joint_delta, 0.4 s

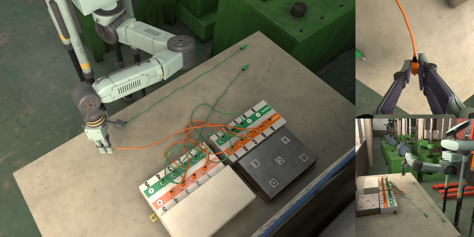R joints -20 102 79 111 -95 -94 38, 626 -281 99, 17 -4 -98, 75 -65 16, 13. Torso joints 617. Base. Camera 1114 -344 1009, -41 32 -86, 60 80 1

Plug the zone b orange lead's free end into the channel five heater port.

R494549517486593500644487 T503
